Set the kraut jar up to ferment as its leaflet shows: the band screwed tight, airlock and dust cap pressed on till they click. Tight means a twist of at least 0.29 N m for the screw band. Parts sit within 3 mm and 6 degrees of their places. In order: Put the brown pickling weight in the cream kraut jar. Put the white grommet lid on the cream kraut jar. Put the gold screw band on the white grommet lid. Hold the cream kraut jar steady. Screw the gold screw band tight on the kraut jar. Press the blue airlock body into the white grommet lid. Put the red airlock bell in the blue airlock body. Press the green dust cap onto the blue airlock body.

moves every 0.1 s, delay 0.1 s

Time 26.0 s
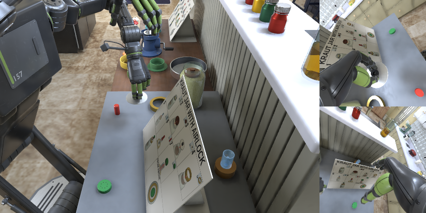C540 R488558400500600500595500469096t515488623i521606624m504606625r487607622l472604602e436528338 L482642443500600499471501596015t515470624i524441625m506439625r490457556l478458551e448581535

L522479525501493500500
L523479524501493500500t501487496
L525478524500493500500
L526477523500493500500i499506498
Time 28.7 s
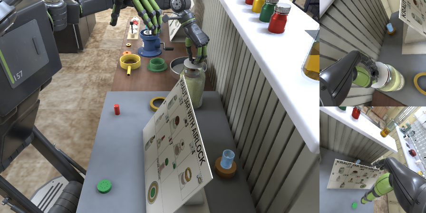C540 R488558400499600500595501469096t515488623i521606624m504606625r487607622l472604602e436528338 L539625477501600500433500574015t515470624i524441625m506439625r490457556l478458551e457579529

L499503499
L499503499
L498502499
hold
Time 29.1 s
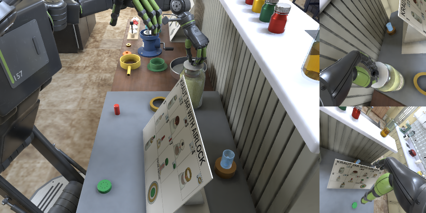C540 R488558400499600500595501469096t515488623i521606624m504606625r487607622l472604602e436528338 L539627476501600500433500574015t515470624i524441625m506439625r490457556l478458551e457579529

L498500500
hold
L499500500
L499500499
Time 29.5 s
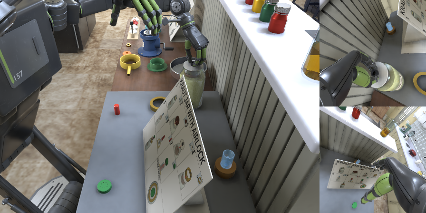C540 R488558400499600500595501469096t515488623i521606624m504606625r487607622l472604602e436528338 L538627477501600500433500574015t515470624i524441625m506439625r490457556l478458551e456579529

L498501499t500486496
L498501499
L499501500
L499501499
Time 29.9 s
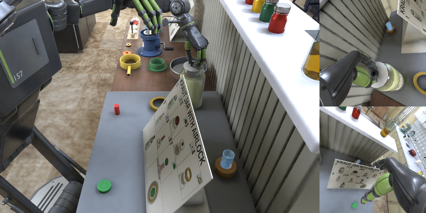C540 R488558400499600500595501469096t515488623i521606624m504606625r487607622l472604602e436528338 L538628477501600500433500574015t515470624i524441625m506439625r490457556l478458551e456580529

L499502499
L499499500
L499498500
hold
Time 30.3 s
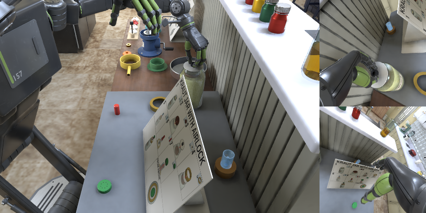C540 R488558400500600500595500469096t515488623i521606624m504606625r487607622l472604602e436528338 L538628477501600500433500574015t515470624i524441625m506439625r490457556l478458551e457580529

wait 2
L498499499
hold
L498499498
L497499497
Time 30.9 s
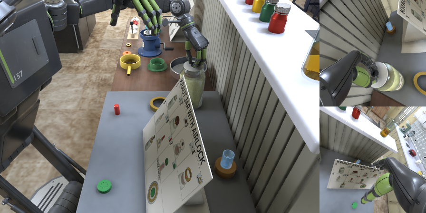C540 R488558400499600500595501469096t515488623i521606624m504606625r487607622l472604602e436528338 L539628477501600500433500574015t515470624i524441625m506439625r490457556l478458551e456580529

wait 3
Lt500492498i499504499m500505499
Lt500499500i500501500m500501500
Lt500502500i500498500m500498500
Lt500503500i500496500m500496500
Lt500507500i500489500m500491500r500501501l500501501
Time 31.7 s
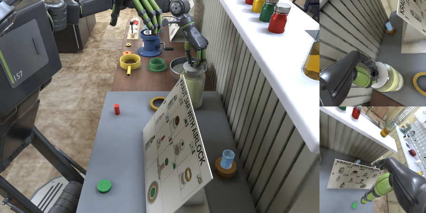C540 R488558400500600500595501469096t515488623i521606624m504606625r487607622l472604602e436528338 L538628476501600500433500574018t515472624i524440625m506437626r490457556l478458551e456580529

Lt500509500i500488500m500491500r500501502l500500503
Lt500508500i500492500m500492500r500502506l500501504
Lm500497500r500501504l501503504
Lt500499500r501503504l501502504
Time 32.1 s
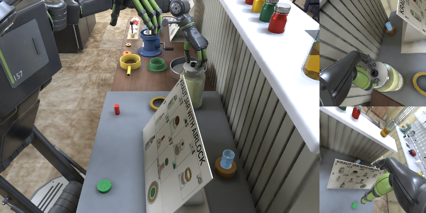C540 R488558400499600500595501469096t515488623i521606624m504606625r487607622l472604602e436528338 L538628476501600500433500574038t515481624i524428625m506427625r490459560l478459555e456580529

Lr500502503l501501504
L499497499r500501503
L499494499
L498489499t500504500i500495500m500496500r500499502
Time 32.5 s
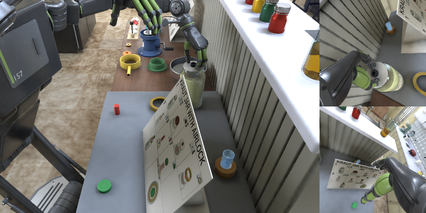C540 R488558400499600500595501469096t515488623i521606624m504606625r487607622l472604602e436528338 L538628476501600500433500574036t515479624i524428625m506427625r490461564l479461559e456580529

L497484500
L496483500
hold
hold
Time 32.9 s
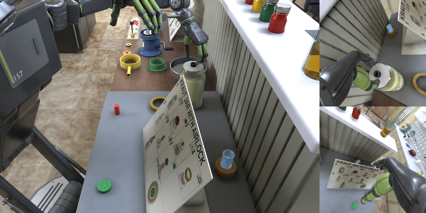C540 R488558400499600500595501469096t515488623i521606624m504606625r487607622l472604602e436528338 L538623476501600500433500574044t515483624i524423625m506423626r490460565l479461559e456579530

hold
L499499499
R498500498501501499500 L496498499500501500500t500503500i500497500m500497500
R496503496502504497500e497498496 L490496498500503500500
R494507493503507495500 L483495497500504500500t500506500i500495500m500495500
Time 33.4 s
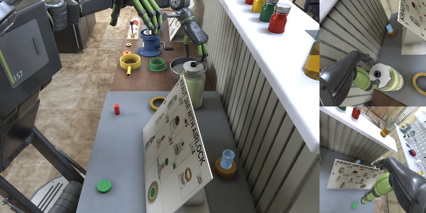C540 R489558400500600501595500468096t515488623i521606624m504606625r487607622l472604602e436528338 L537622476501600500433500574046t515484624i524422625m506422626r490460566l479461559e456579530

R492510491505509494500 L477495496500506500500
R491512489506511493500 L473495496499508501500t501506500i500495500m500494500
R492514488506512492500 L473496495499509501500i500496500m500496500
R493514488506512492500 L475497496500509501500t500506500i500494500m500494500
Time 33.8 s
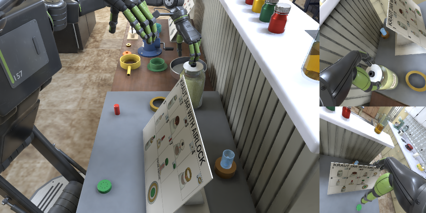C540 R486562397509599507590495456096t515488623i521606624m504606625r487607622l472604602e434528333 L529621475500600500440500580058t515490624i524417625m506417626r490460566l479461559e451577533

R493514489506512492500 L477499496500508500500t500504500
R492514489506513492500 L477501496500508500500t500506500i500495500m500495500
R492514489506513492500e495499494 L477505495500507501500t500504500
R492514489506512492500e494496495 L477509494500507501500t500506500i500495500m500495500
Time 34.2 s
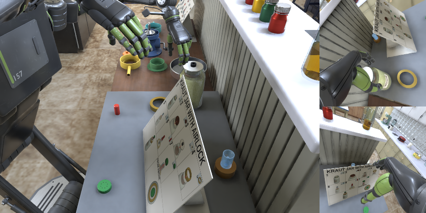C540 R485568393523596512579489440096t515488623i521606624m504606625r487607622l472604602e433530328 L519621474500600500450500587070t515496624i524411625m506410626r490460566l479461559e446576536

R492513489506512492500e495496496 L477514493500506500500t500504500
R492513489506512492500e496496498 L479519493500506500500t500505500i500494500m500494500
R492514490506512492500e497496500 L481522494500507500500
R491514490506512492500e496493503 L482524495500507500500t500505500i500495500m500494500
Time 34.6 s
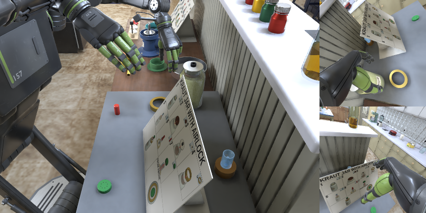C540 R482575388537591516565486425096t515488623i521606624m504606625r487607622l472604602e430529325 L510627471500600500459500591082t515502624i524405625m506405626r490460566l479461559e442576538

R491514490506512492500e495490506 L485524496499506500500
R491514490506512492500e496491508 L489523497499506500500t500505500i500496500m500495500
R491514490506512492500e500494508 L494522498500505500500i500497499
R492514490506513492500e501493511 L497522498t500504499i500496499m500495500
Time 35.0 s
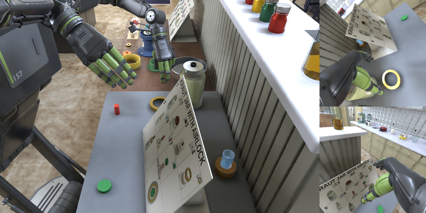C540 R480581384551585516549486414096t515488623i521606624m504606625r487607622l472604602e428525327 L504638470499600499468501595094t515508624i524398625m506398626r490460566l479461559e441576539

R492514490507513492500e500491514 L499522498500501500500
R492514490507512492500e501493515 L499523499
R492513490506512492500 L499522499
R492514490506512492500 L499523500
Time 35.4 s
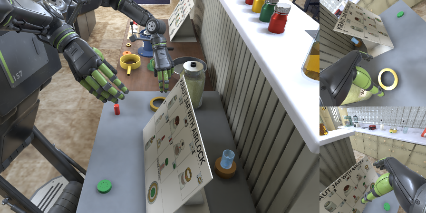C540 R477587380564576513531490405096t515488623i521606624m504606625r487607622l472604602e428522332 L503648469499600499471500596096t515512623i524395625m506394626r490460566l479461559e443578538

R492515489506513492500 L500525499
R493515489506512492500 L501525499
R494513491505510493500e509506510 L500522499
R494510493504509494500e504499513 L499518499
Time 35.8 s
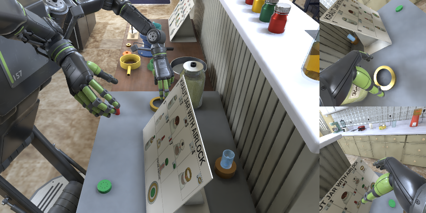C540 R475593376574567507512496401096t515488623i521606624m504606625r487607622l472604602e433525335 L504659469499600499471500596096t515512623i524394624m506394626r490460566l479461559e446582536

R495506495503506496500e501495513 L498512499
R496503497502504498500 L498506500
R498501498501502499500 L499502500
hold
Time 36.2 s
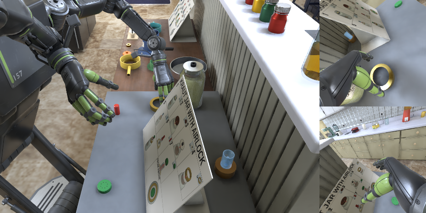C540 R474596374579562502503500400096t515488623i521606624m504606625r487607622l472604602e434525340 L504665469499600499471500596096t515512623i524394624m506394626r490460566l479461559e447584535

R499499499
hold
hold
hold
R497498499
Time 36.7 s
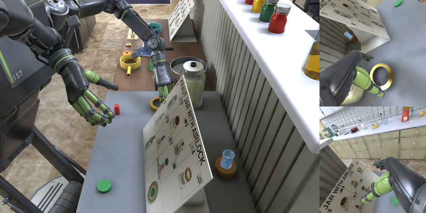C540 R474596373579561502502500400096t515488623i521606624m504606625r487607622l472604602e435525340 L504666469499600499471500596096t515512623i524394624m506394626r490460566l479461559e447584535

L498498499
hold
hold
L500502500
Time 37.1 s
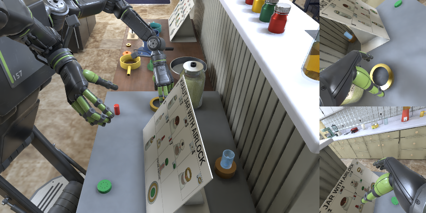C540 R473596373579561502502500400096t515488623i521606624m504606625r487607622l472604602e434525340 L504666469499600499471500596096t515512623i524394624m506394626r490460566l479461559e447584535

L500506501
L499510501
L499513501501500499500
L499514500
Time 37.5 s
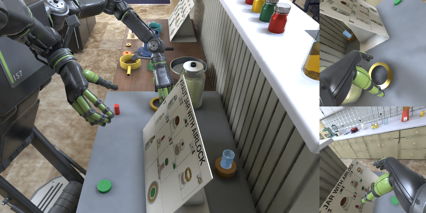C540 R474596373579561502502500400096t515488623i521606624m504606625r487607622l472604602e434525340 L504669470499600499471500596096t515512623i524394624m506394626r490460566l479461559e448585534

L498513499
L498511499
L499509499
L499506499
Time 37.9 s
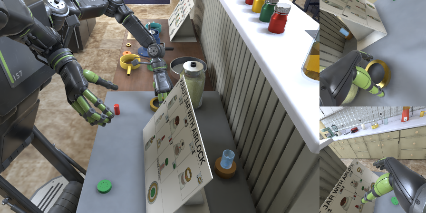C540 R474596373579562502502500400096t515488623i521606624m504606625r487607622l472604602e434525340 L504675470500600500471500596096t515512623i524394624m506394626r490460566l479461559e449587533

L499504500
hold
hold
hold
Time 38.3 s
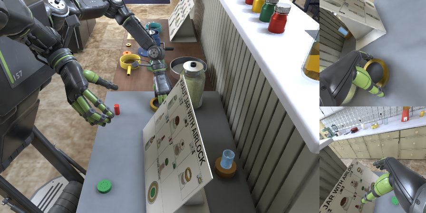C540 R474596373579562502502500400096t515488623i521606624m504606625r487607622l472604602e434525340 L504677470500600500471500596096t515512623i524394624m506394626r490460566l479461559e450588533

Lt500496501i500505501m500505499
hold
Lt500493501i500506501m500504500
Lt500494500i500505500m500506500
Lt500499500i499500500
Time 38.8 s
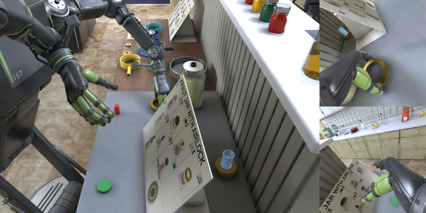C540 R474596373579562502502500400096t515488623i521606624m504606625r487607622l472604602e434525340 L504677470500600500471500596092t515507624i524400626m506399625r490460566l479461559e450588533

Lm500505500
Lt500489502i500504501m500503501
Lt500479502i500509501m500506500r500500497l500500498
Lt501473501i500512501m500510500l501500497
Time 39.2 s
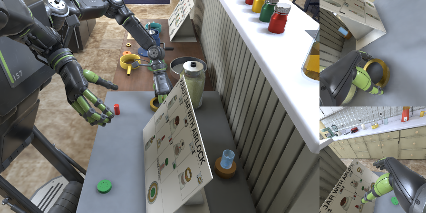C540 R474596373579562502502500400096t515488623i521606624m504606625r487607622l472604602e434525340 L504677470500600500471500596089t515506624i524401626m506401625r490460565l479461559e450588533

Li499512502m500512500r500500497
Li499513502m500513500r500500497l501499497
L498494499t500477501
L497485499r500500497l500500498
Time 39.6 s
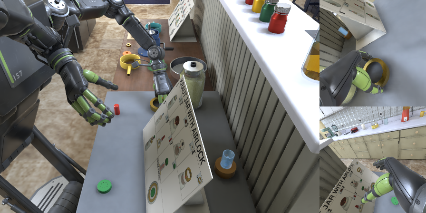C540 R474596373579562502502500400096t515488623i521606624m504606625r487607622l472604602e434525340 L504677470500600500471500596087t515503624i524401625m506401625r490460561l479460555e450588533

L497474500r500499497l500500498
L498466500500499500500
L499460500500497500500
L500457499500494500500t501477501r500499498l500499498
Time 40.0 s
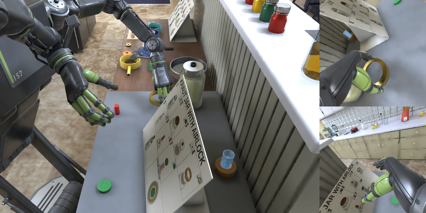C540 R474596373579561502502500400096t515488623i521606624m504606625r487607622l472604602e434525340 L503668470500600500470500595087t515503624i524401625m506401625r490459558l479460553e447584535

L500456499500491500500
L500455499500490501500
L501456500500490501500r499499499l500499499
L501459499500491500500
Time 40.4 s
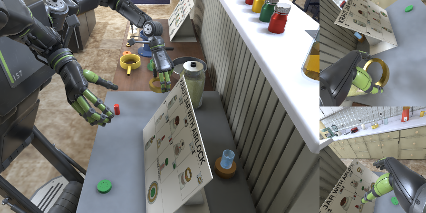C540 R473596373579561502502500400096t515488623i521606624m504606625r487607622l472604602e434525340 L504647470500600500458500591087t515503624i524401625m506401625r490458556l479459551e441578538

L502464499500490500500
L504470499500488500500
L506474500500487500500
L508476501500485500500
